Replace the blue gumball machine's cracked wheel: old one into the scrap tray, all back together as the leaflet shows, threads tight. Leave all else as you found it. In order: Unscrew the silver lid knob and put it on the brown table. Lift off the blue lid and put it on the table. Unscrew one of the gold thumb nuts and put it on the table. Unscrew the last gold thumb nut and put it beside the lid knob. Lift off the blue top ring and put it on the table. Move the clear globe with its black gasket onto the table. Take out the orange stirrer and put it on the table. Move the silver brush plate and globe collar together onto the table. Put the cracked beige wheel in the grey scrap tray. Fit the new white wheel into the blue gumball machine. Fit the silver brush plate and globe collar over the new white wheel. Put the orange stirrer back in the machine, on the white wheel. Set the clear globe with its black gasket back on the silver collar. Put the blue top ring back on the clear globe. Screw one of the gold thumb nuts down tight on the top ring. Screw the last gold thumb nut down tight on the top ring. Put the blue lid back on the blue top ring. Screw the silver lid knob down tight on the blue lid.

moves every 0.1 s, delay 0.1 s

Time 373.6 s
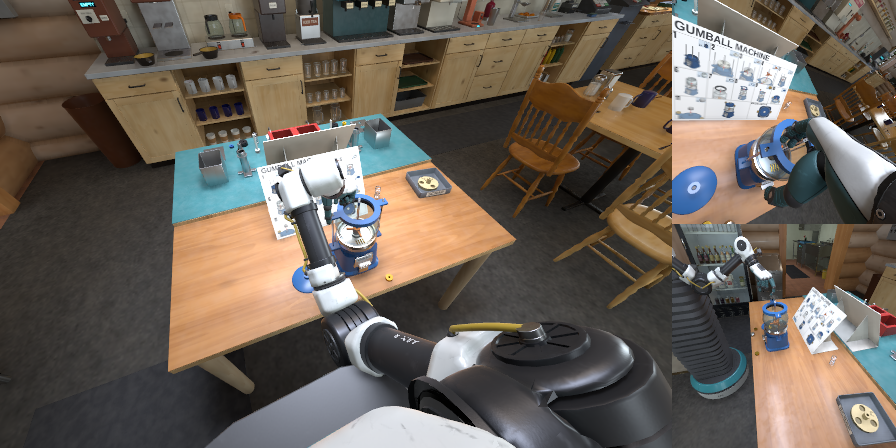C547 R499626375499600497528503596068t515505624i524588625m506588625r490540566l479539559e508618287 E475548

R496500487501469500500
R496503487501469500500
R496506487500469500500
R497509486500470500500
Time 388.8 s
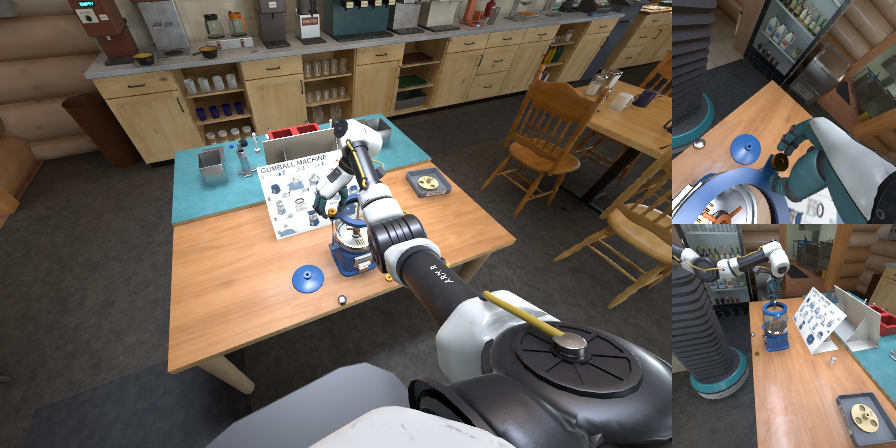C548 R498636383500600500412499452035t515521624i523571625m507572625r490540566l479539560e529594320 E475548

hold
hold
R499498499501501500500t500506500i501496501m500494500
R499498499501502500500t500512500i501490501m500489500
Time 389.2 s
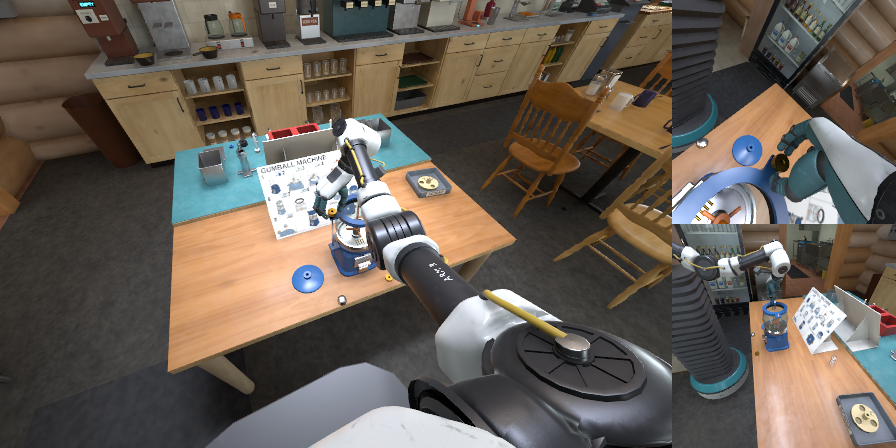C548 R498636383499600500413499450035t515522624i523571625m507571625r490540566l479539560e528593321 E475548

R499498499500502500500i500489500m500494500
R500498498500502500500t500501500i500493500m500494500
R500498498500502500500t500503499i499498499m499497499
R500499498500505499500t501511496i499495498m499494497r500501498l500500498
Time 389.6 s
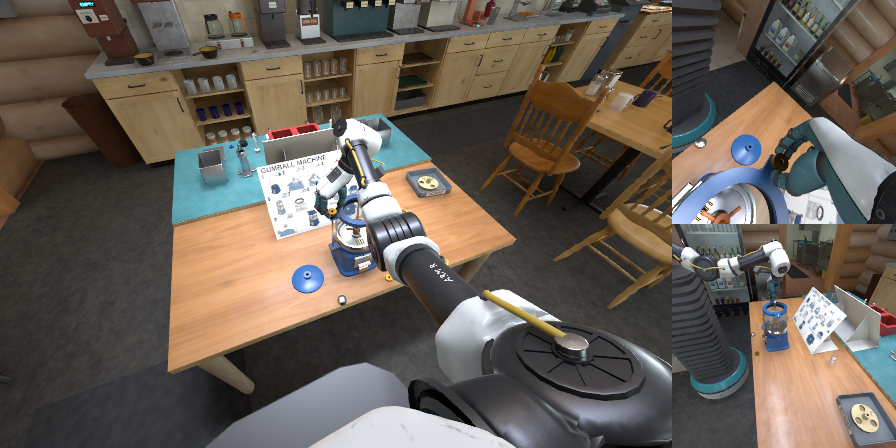C548 R498636383499600500412499453021t515527625i524563626m507564626r490540566l479539560e528593320 E475548

R500499499500518499500t501516496i499494498m499493497r500500497l501500497
R500499499500534500500t501514496i499494498m500493497
R500498498500546501500t501515496i499493498m500492497r500500497l501501497
R500498498500554500500t501517495i499492497m500491496r500500497
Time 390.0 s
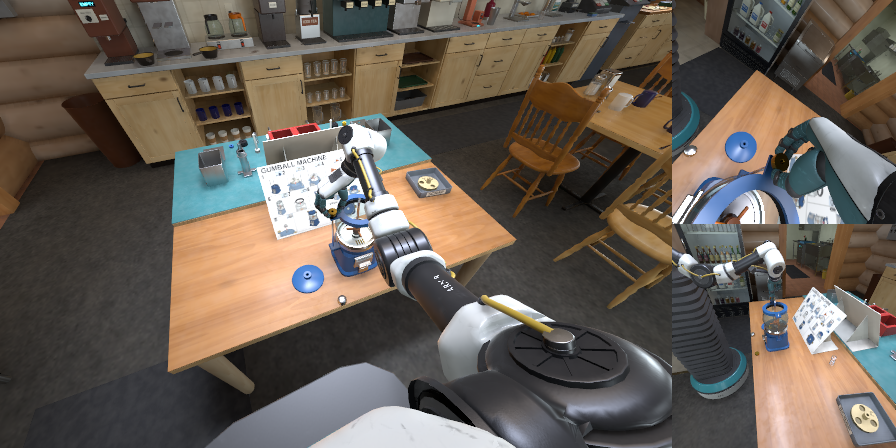C548 R498636383500600500402500480019t515529624i524563625m506564625r490540563l479539557e532600316 E475548

R499499498500559500500t502518494i499491497m499489496l501501498
R498499498500562500500t502519494i498490497r500500497l500500498
R499498498500563500500l500500498
R499498499500563500500r500501497l500500498
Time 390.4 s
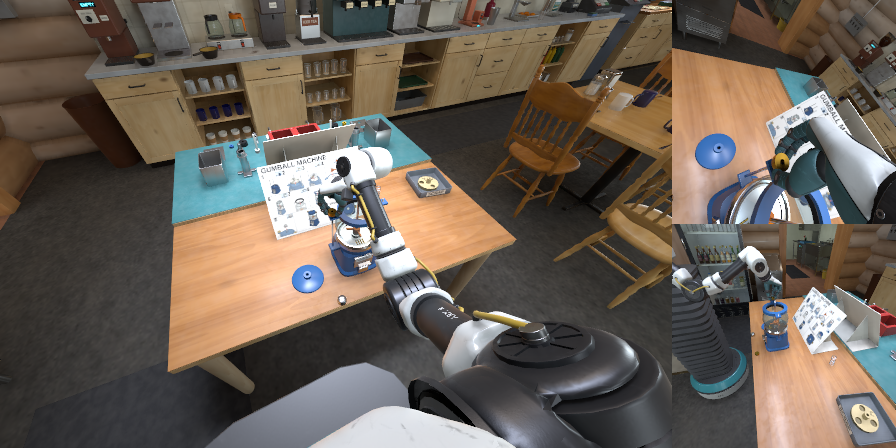C547 R498636383500600499417500556018t515530624i524562625m506563625r490540560l479540554e537615302 E475548

R499499500500562500500
R500499499500563499500m500489495l500501498
R500499499500562499500
R500499499499563499500r499501499
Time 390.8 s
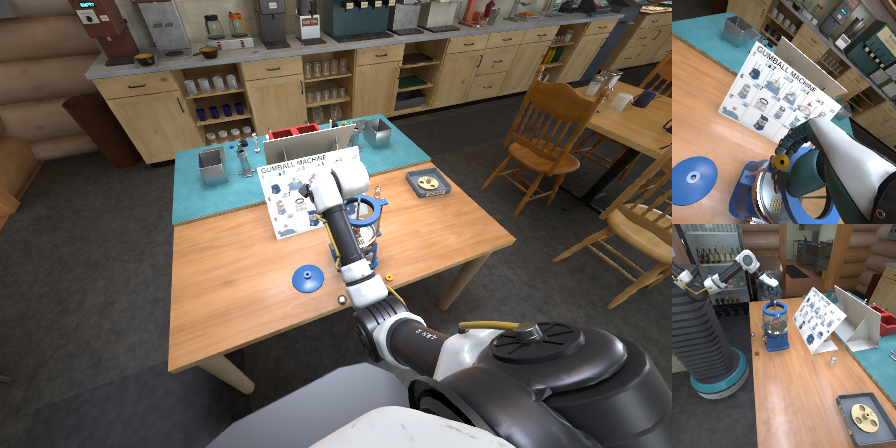C547 R498636383498600500485500599018t515530624i524562625m506563625r490541557l479540552e523621291 E475548

R500499499499563499500
R499499499499562499500
R499499499499562499500m500490496r500501499l500501499
R499499499499563499500
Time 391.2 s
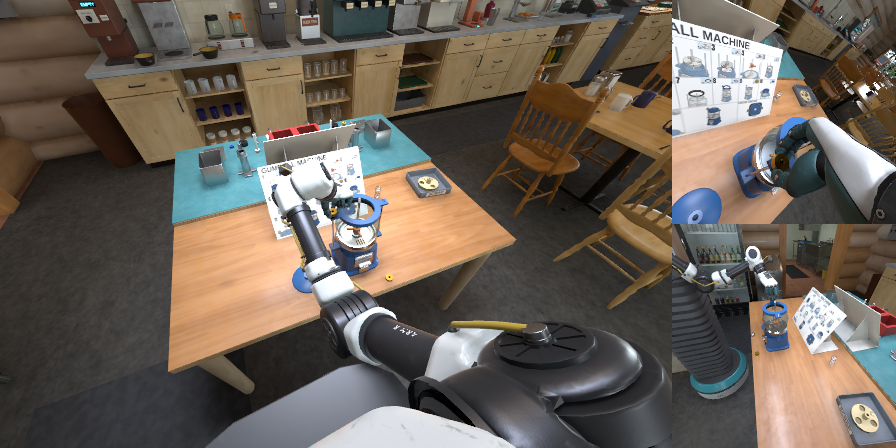C547 R498636384498600500563501577018t515530624i524562625m506563625r490542557l478541551e508616291 E475548

R500499498500558499500
R500498498500549499500
R500498498500535500500
R500498498499519500500
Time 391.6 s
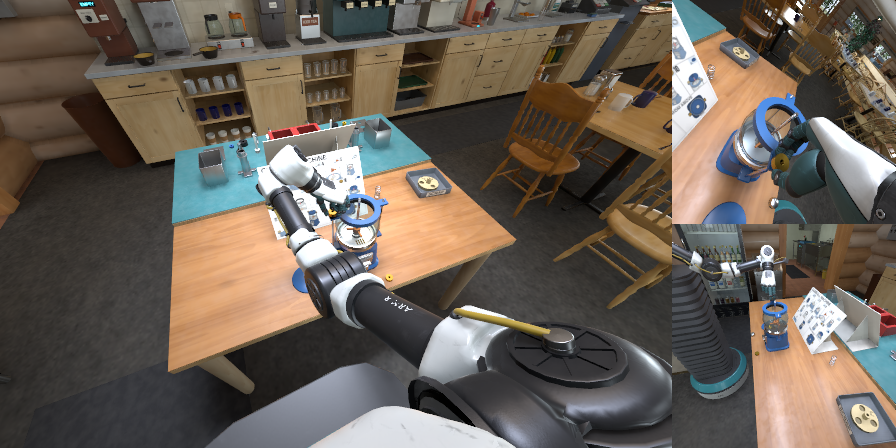C548 R498636383499600500599501516018t515530624i524562625m506563625r490542556l478542551e501602303 E475548

Rt501518494i499493497r500501500
Rt501514496i499495498m500492497
Rt501515496i499494498
Rt501514496i499495499m500493497
Rt500506499i500498500m500497499
R500499499501498500500t500499500i500501500m500501500
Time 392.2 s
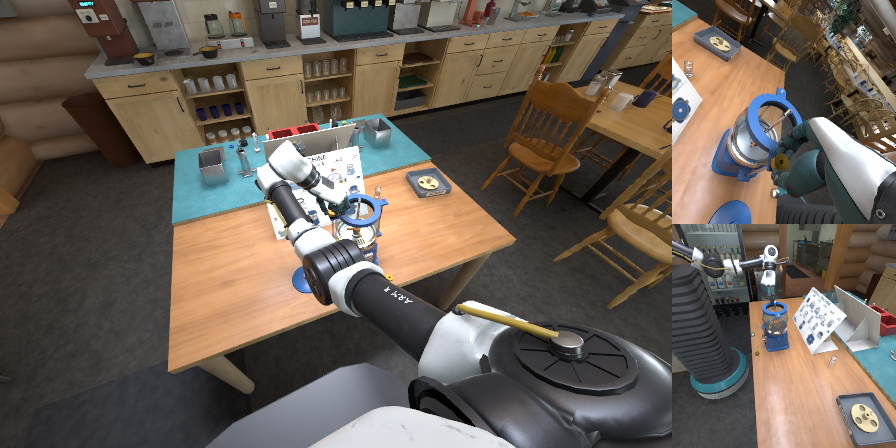C548 R498636383499600500600501505019t515529624i524562625m507563625r490543556l478542551e500597307 E475548

R499499499501482500500t500497500i500503500m500503500
R499499499500462500500t500496500i500505500m500505500
R499499498500446500500t500493500i500508500m499508500r500498503l500499503
R500498498501440500500t500495500r500499503
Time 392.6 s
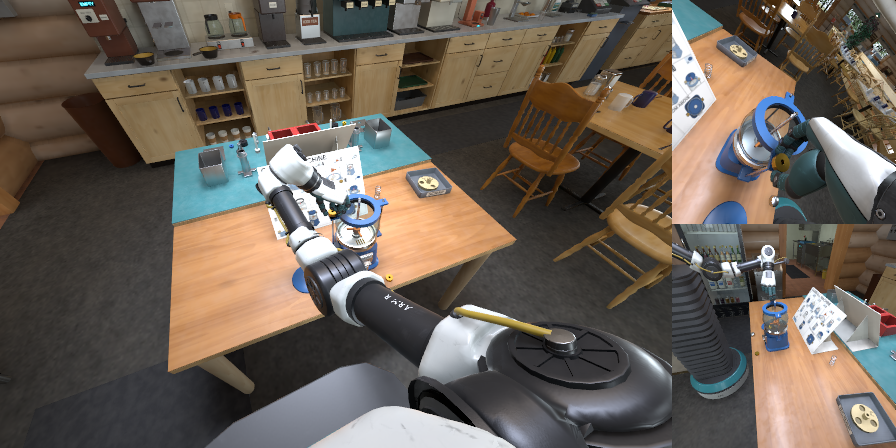C548 R498636383499600500596501528025t515526624i524565625m507566625r490543556l478542551e501603302 E475548

R500498498501439500500t500497500m500503500r500498507l501498506
R500498498501438500500r500500504l500499503
R500498499501438500500r500499503l501498504
R500498499501437500500t500501500r500500502l501499503
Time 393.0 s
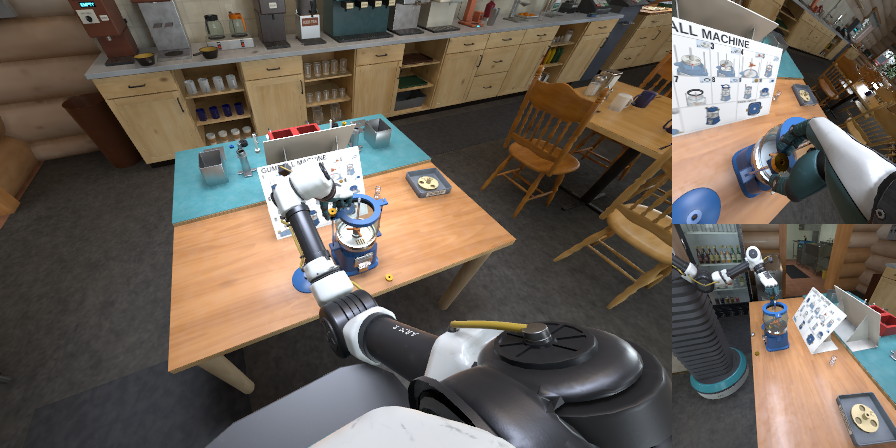C547 R498636383499600499547501589035t515521624i524571625m507572625r490541562l478540556e509617290 E475548

R500498499501438500500
R500498499501439500500r500500502
R500498499500440501500r500500502l500500501
R499497499500439501500
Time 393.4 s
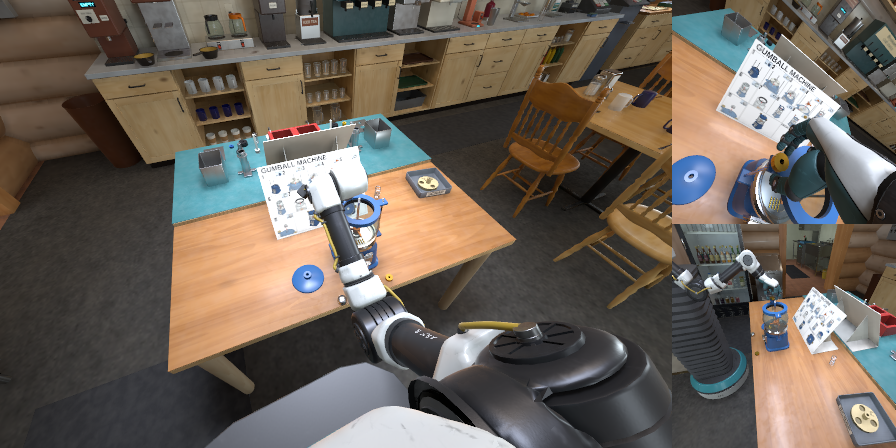C547 R498636383500600500466500594034t515522624i524571625m507572625r490541564l479539559e524621291 E475548

R499497499500438501500r500499501
R500498498500437500500r500499501
R501498499499439500500
R500498499499440501500
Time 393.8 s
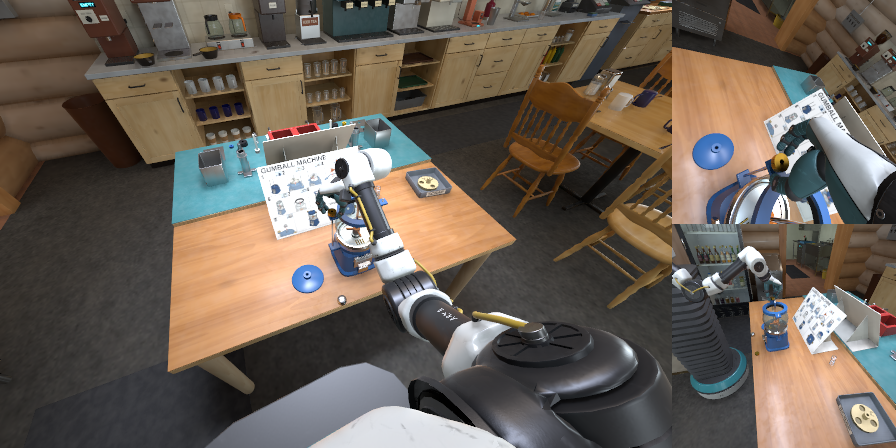C547 R498636383501600501408500540034t515522624i524571625m507572625r490540566l479539559e537614303 E475548

R499498499499445501500
R499497498500452501500
R499497497500464500500
R500497497500480500500
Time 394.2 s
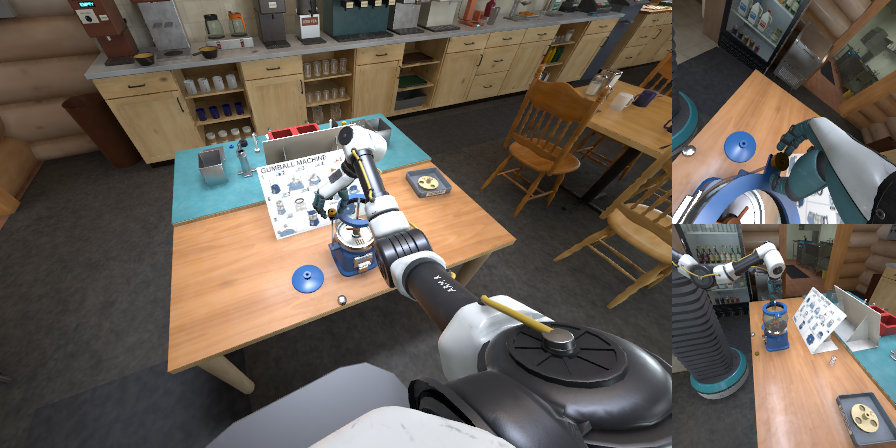C548 R498636383500600500406500467034t515522624i524571625m507572625r490540566l479539559e531598317 E475548

hold
hold
hold
R500498499t500504500i500497500m500496500
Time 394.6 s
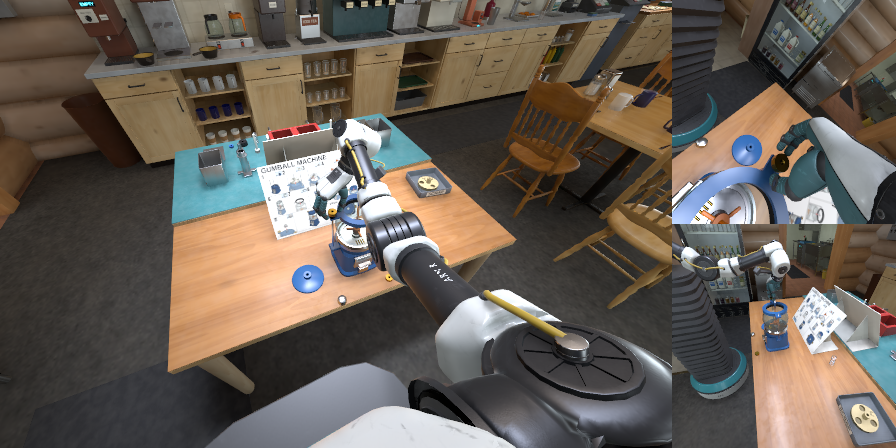C548 R498636383499600500413499451034t515522624i524571625m507572625r490540566l479539559e528593320 E475548

R499498499500501500500t500506500i500494500m500494500
R499498499500502500500t501506499i499497500m499497499r500500499
Rt500504500i500496500m500495500r499500500
R500498498500502500500t500504500i500495500m500495500r499500500
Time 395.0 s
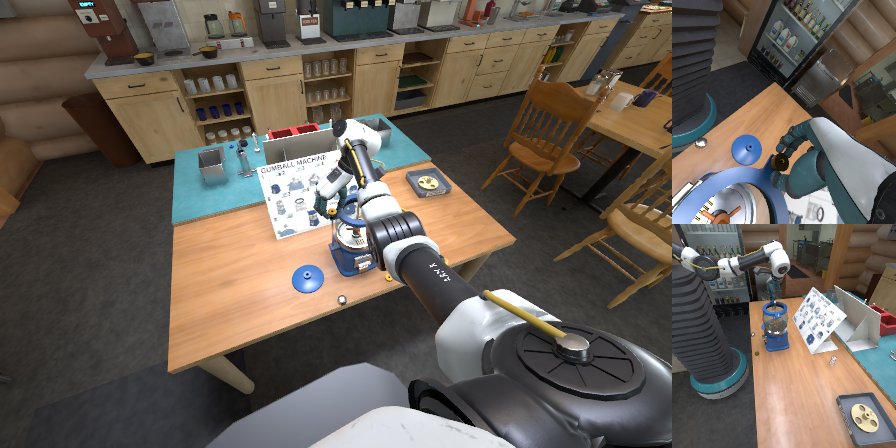C548 R498636383499600500412499452025t515527624i524567625m507567625r490540566l479539559e528593320 E475548

R500498498500505500500m500496500r500500501
R500499498500519499500t500499500i500497500m500499500
R500499498500534499500t501507498i499497499m500496498r500500499
R500499498500545500500t502515495i498494497m500493497r500500497l501501498
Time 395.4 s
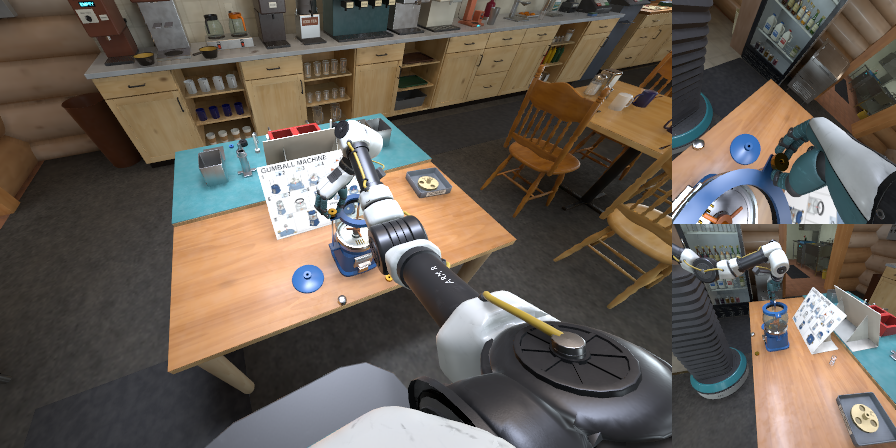C548 R498636383500600500408500461021t515528625i524564626m506564626r490540566l479539559e530596318 E475548

R500498498500554501500t503521493i498491497m499491496
R499498498500559500500r500500497l501500497
R498498498500562500500t503518494i499490497m499491496r500500497l500500498
R498498498500562500500l500500498
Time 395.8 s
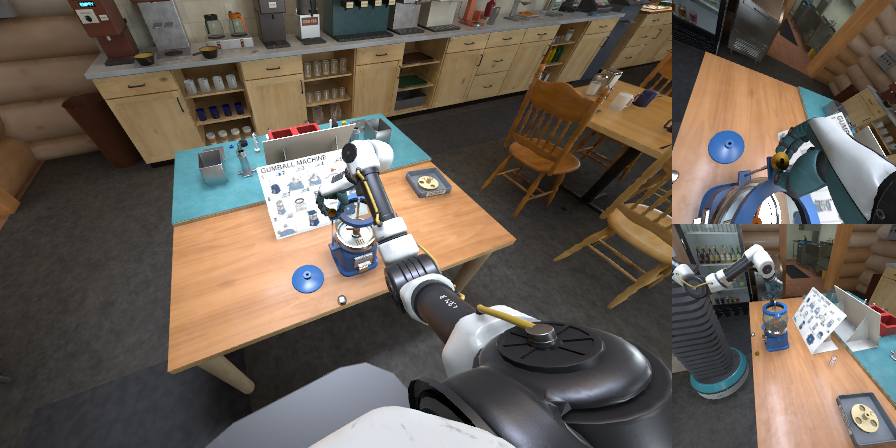C548 R498636383500600499404500528018t514531624i524565625m506563625r490540563l479540557e538612306 E475548

R498498499500563500500r500500497l500500498
R499498499500563500500m500491497r500500497l501501498
R499498499500562499500
R499497499500563499500r500501497l500501498
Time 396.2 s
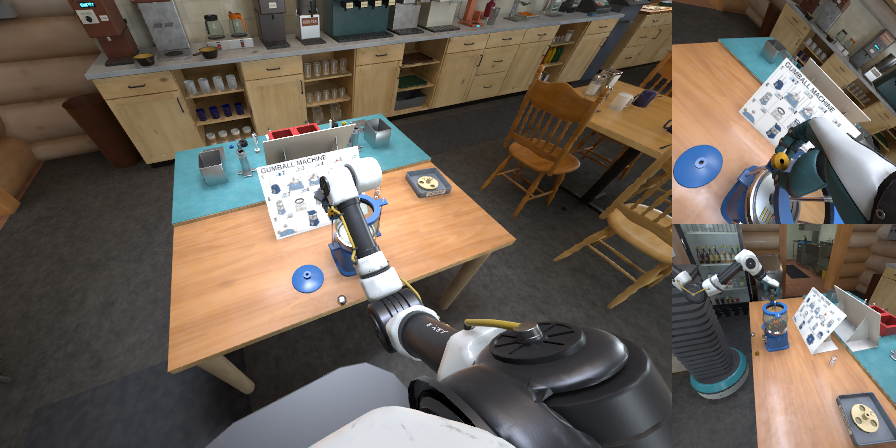C547 R498636383499600499456500590018t514530624i524564625m506563624r490540560l479540554e528621293 E475548

R498498499500563499500
R498498500500562499500
R498498499499563498500t503519494m500492497r500501499l500501498
R499498500499563498500
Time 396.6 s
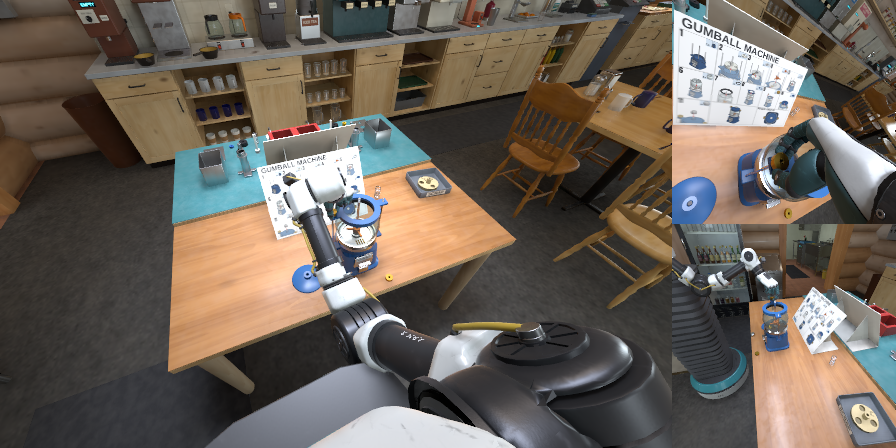C547 R498636383497600500537501593018t515530624i524563625m506562625r490541558l479541552e511618289 E475548

R499498500499562499500
R499497500499558499500r499501499
R499497500499549499500
R500497499499536499500
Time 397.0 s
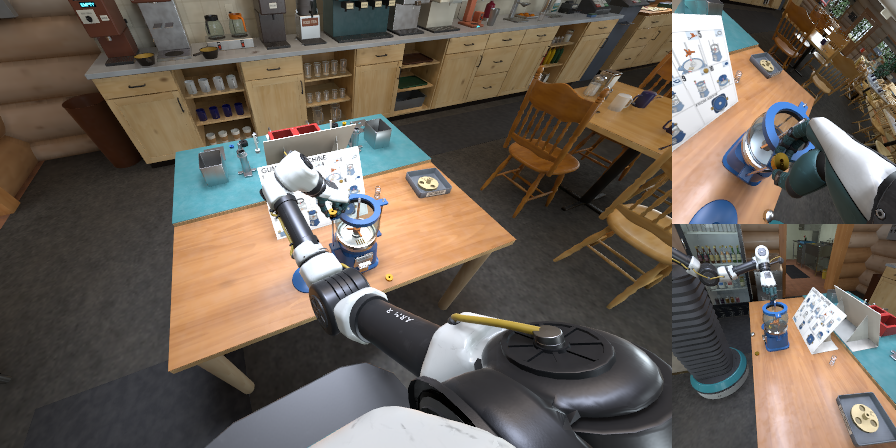C547 R498636384498600501593502537018t514530624i524563625m506562625r490541557l478542551e502606300 E475548

R500497499499519499500
hold
R500497499500501500500
hold
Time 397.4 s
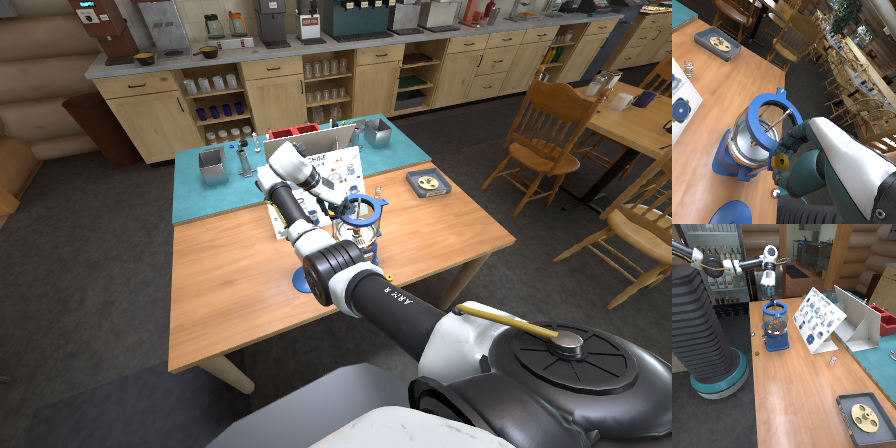C547 R498636383499600500600501505018t513530624i524563625m506562625r490542556l478542551e500597307 E475548

Rt505519494r500501499
Rt505517495i498493498m499493497
Rt502507498i499497499m500497499
R500498500499497500500t499499500i500501500m500501500r500499500
